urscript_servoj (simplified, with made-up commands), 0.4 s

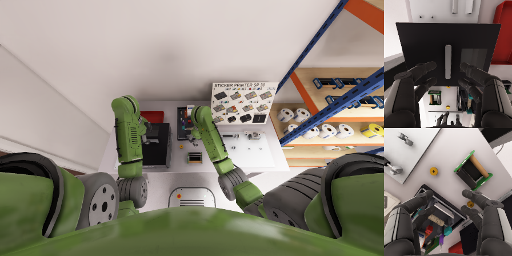R joints -24 -9 37 84 121 146 11, 431 -40 113, 0 0 -100, -71 71 0, 56, tips 19 -36 147, 18 35 147, -18 35 146, -18 -35 147. L joints 10 -38 82 68 119 149 -70, 413 254 188, 0 0 -100, 100 0 0, 46, tips 18 31 147, 18 -31 146, -18 -31 147, -18 31 146. Torso joints 845. Base. Head 0 60. Camera 99 1 824, 50 0 -87, 0 -100 0
right: servoj([-0.4233, -0.1516, 0.6422, 1.4664, 2.1196, 2.5485, 0.1867])
right: rq_move(143)
right: set_thumb([0.019, -0.036, 0.147])
right: set_index([0.018, 0.035, 0.147])
right: set_middle([-0.018, 0.035, 0.146])
right: set_ring([-0.018, -0.035, 0.147])
left: servoj([0.1682, -0.6573, 1.4373, 1.1942, 2.0798, 2.5985, -1.2278])
left: rq_move(163)
left: set_thumb([0.018, 0.031, 0.147])
left: set_index([0.018, -0.031, 0.146])
left: set_middle([-0.018, -0.031, 0.147])
left: set_ring([-0.018, 0.031, 0.146])
set_torso([0.845])
set_base([0.000, 0.000, 0.0000])
set_head([0.0016, 1.0478])

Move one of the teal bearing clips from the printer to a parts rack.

right: servoj([-0.3673, -0.0056, 0.5413, 1.4108, 2.1411, 2.5170, 0.4593])
right: rq_move(141)
right: set_thumb([0.019, -0.037, 0.146])
right: set_index([0.018, 0.036, 0.147])
right: set_middle([-0.018, 0.036, 0.146])
left: servoj([0.1683, -0.6584, 1.4380, 1.1947, 2.0796, 2.5989, -1.2282])
left: rq_move(161)
left: set_index([0.018, -0.032, 0.146])
left: set_middle([-0.018, -0.032, 0.146])
set_base([0.000, 0.000, 0.0001])
